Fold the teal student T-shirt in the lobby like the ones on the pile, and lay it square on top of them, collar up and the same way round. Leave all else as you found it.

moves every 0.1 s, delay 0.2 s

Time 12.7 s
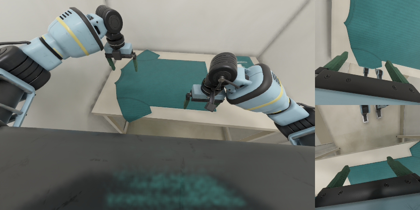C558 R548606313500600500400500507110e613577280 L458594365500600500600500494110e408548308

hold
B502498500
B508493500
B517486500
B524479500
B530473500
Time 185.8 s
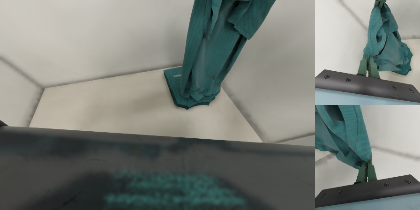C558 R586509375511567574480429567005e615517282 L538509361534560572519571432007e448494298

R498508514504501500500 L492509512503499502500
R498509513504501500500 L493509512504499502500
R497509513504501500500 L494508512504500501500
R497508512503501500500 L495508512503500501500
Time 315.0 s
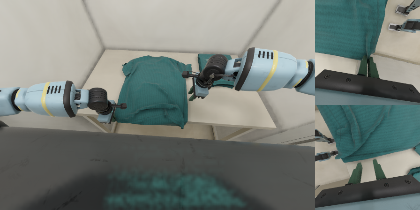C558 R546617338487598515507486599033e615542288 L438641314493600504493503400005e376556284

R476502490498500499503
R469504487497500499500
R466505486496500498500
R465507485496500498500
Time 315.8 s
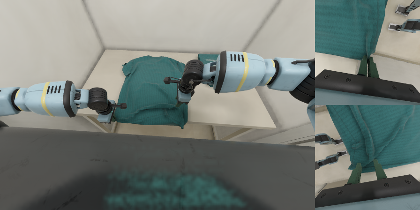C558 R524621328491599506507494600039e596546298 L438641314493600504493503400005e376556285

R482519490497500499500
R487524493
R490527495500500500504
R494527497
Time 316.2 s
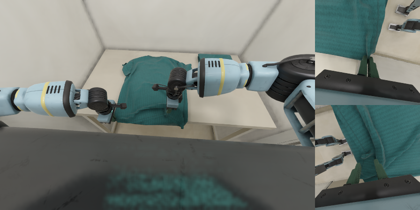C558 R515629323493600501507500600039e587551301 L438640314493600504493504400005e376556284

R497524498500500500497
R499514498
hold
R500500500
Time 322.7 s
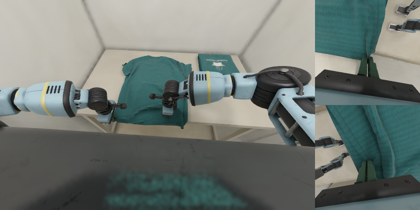C558 R512641322493600501507500600004e585557301 L438640314493600504493503400005e376556284

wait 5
R500499500
R500495498
R500491495
R500489492
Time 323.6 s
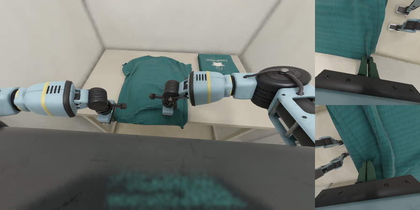C558 R512640322493600501507500600002e585557301 L438640314493600504493503400005e376556284

R500489492
R500493495
hold
hold
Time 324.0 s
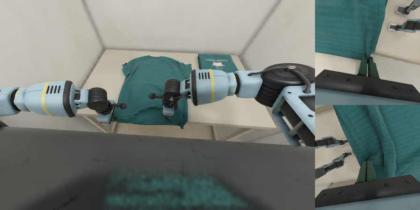C558 R512636319493600501507500600002e587554301 L438640314493600504493503400005e376556284

hold
hold
R500502497
R499503493
R499503490
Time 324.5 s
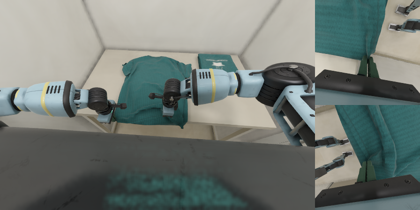C558 R512636318493600501507500600002e587554301 L438640314493600504493503400005e376556284

R499502489e500498500
R499503488
R499503487
R500504486
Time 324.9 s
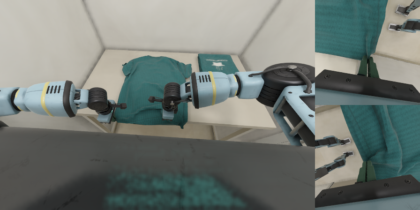C558 R512637314493600501507500600002e587554301 L438641314493600504493504400005e376556284

R500503488
R499502490
R499502493500500500515
R500501496
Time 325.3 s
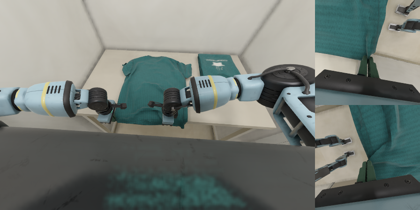C558 R512638308493600501507500600002e587556300 L438641314493600504493503400005e376556284

hold
R500500500
R500499500500500500514
R499496500
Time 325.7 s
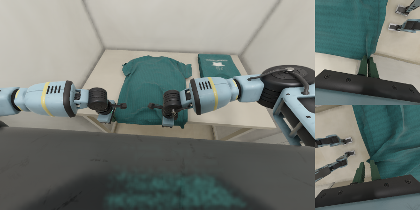C558 R512639307493600501507500600017e587556300 L438641314493600504493503400005e376556284

R499492501500500500503
R499487501
R499482503500500500505
R498478506
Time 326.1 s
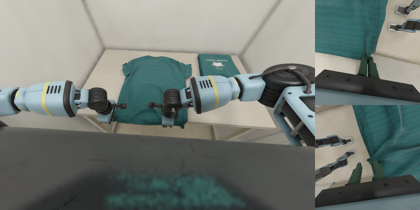C558 R511635308493600501507500600033e587554301 L438641314493600504493503400005e376556284

R497475510
R496475514503498502500
R494476518507497504503
R493478522509496505500e503485500
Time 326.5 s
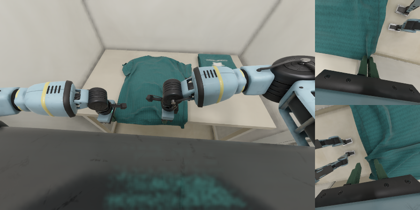C558 R510625312491600503506498600038e588548301 L438641314493600504493503400005e376556284

R492479526509495505500
R491482529509496505500
R491486529509496505503
R492490526507497504500
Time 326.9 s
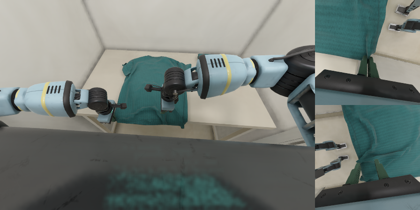C558 R506615323483597515500484599041e589543301 L438641314493600504493503400005e376556284

R493493522506498503500
R496496513
hold
hold
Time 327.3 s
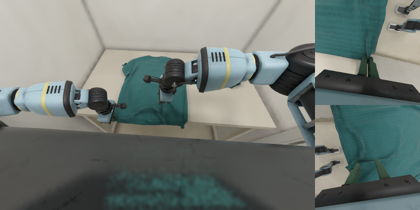C558 R504612332479595523497476597044e588543301 L438641314493600504493503400005e376556284

hold
R510499509502503499500 L500500500498500500500
R521498518503506498500 L500500499497500500500
R529497524503509497500 L501500499496500500500
R533496528503511497500 L501500499496500500500
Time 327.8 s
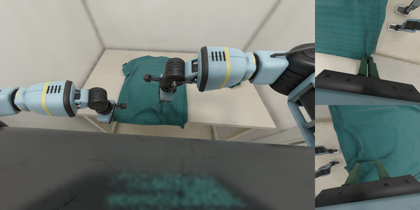C558 R507612335480595525500474597044e591542301 L438641314493600502493502400005e377556285

R537495532504512497500e513492495 L500500499495500501500
R540496533504513496500 L500500499494500501500
R542496535505513495500 L500500499494500500500
R541496534505513495500 L500500499494500500500
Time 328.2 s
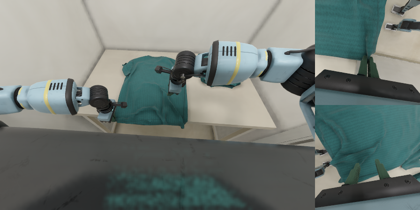C558 R522610348490594533515469594044e596539298 L438641313493600495493495400005e378556287

R538496532504512496500 L500500499495500501500
R535496530504511497500 L499500499496500501500e504497505
R531496525504510497500 L499500499496500500500
R524496519503508497500 L500500499496500500500
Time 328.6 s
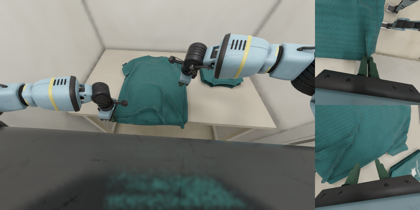C558 R539608362502592539530462587044e599539297 L438641313492599487493487401005e380555288

R513498511
L500500500
R500500500
hold
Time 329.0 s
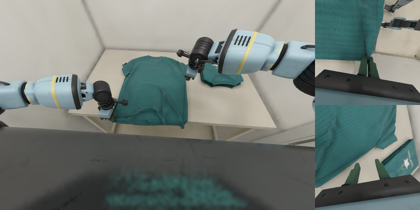C558 R548607369509590542537458583044e599539297 L438640313492598483493482402005e380555289

R500500500500501500500
hold
L501500500 B500500501
B501500503
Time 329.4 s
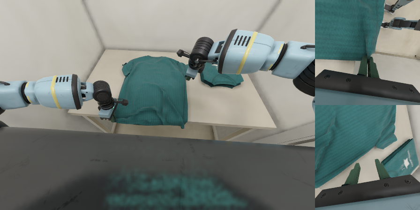C558 R548607369509590542537458583044e599539297 L438640313492598483493482402005e380555289

L502500500500501500500 B502500504
L503500500 B502500505
L504500500500501500500 B503500506
L504500499500502500500 B503499507
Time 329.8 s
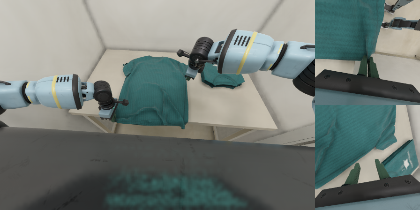C558 R548607369509590542537458583044e599539297 L439640313492598483492482402005e381555289

L505500499 B504499508
L506500500500502500500 B504499509
L506500500500502500500 B505500511
L507501500500502500500 B505500512
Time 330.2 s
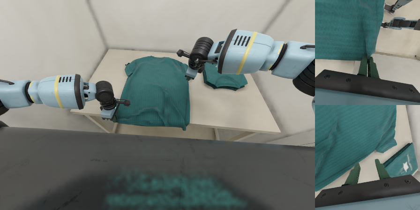C558 R548607369509590542537458583044e599539297 L441640313491598484490483402005e382556291

L507500500500503500500 B505499513
L508500499500503500500 B506499514
L509500499500503500500 B507499515
L509500499500503500500 B507500515
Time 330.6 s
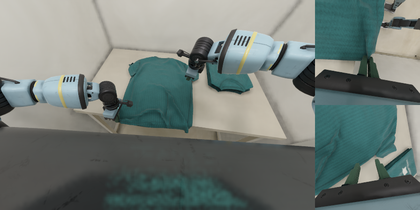C558 R548607369509590542537458583044e599539297 L445640312491598484486483403005e385556293

L509500499500503500500 B507500516
L510500499500504500500 B507499517
L511500499500504500500 B508499519
L512500498500504500500 B509499519
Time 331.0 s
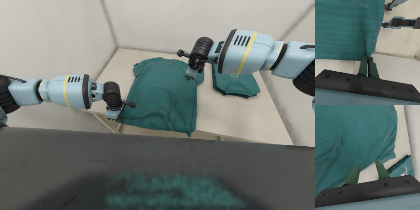C558 R548607369509590542537458583044e599539297 L449640312490598484481483403005e388557295

L512500498500504500500 B509499520
L512500498499504500500 B509499521
L512500497499504500500 B509499521
L512500497500504500500 B509499521
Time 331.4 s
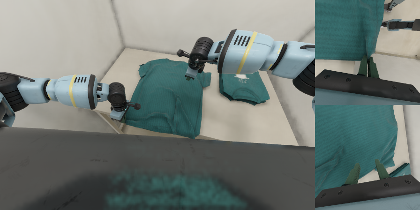C558 R548607369509590542537458583044e599539297 L454640311489598485475482405005e392558298

L513500497500504500500e511499507 B510499522
L513500497500504500500 B510499523
L513500497500505500500 B510499524
R500500500 L513500496500505500500 B510499524
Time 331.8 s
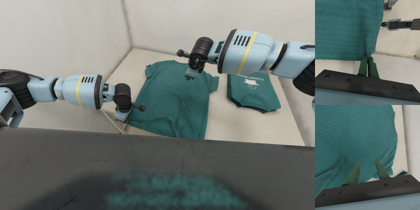C558 R548607369509590542537458583044e599539297 L460640310488598485469482407005e397558301

L513500496500505500500 B510499524
L513500495500505500500 B511499524
L513500495500504500500 B511499524
L514500495500504500500 B511499524
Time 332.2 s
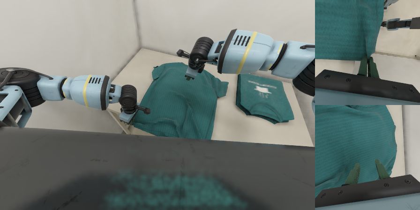C558 R548607369509590542537458583044e599539297 L466640308487598487462483409005e402559303

L514501495500505500500 B510499524
L514500494500505500500 B510499525
L513500494500505500500 B511499525
L512500494500505500500 B511499524
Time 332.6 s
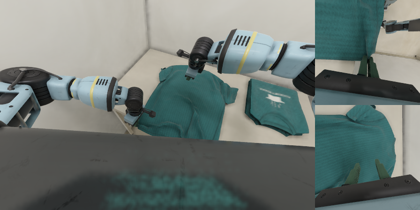C558 R548607369509590542537458583044e599539297 L472640306486598488455483412005e407561305

L512500494500505500500 B511499524
L513500493500505500500 B510499524
L513500493500505500500e514499505 B510499524
L512500493500504500500 B510499523
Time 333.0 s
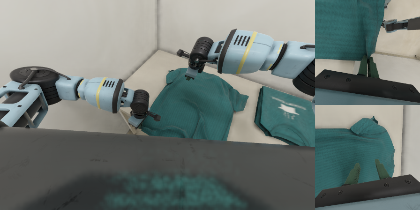C558 R548607369509590542537458583044e599539297 L478640303485598489449483416005e413562307

L512500494500504500500 B510499523
L511500494499505500500 B510499523
L511500493499505500500 B510499522
L510500493500504500500 B509499521
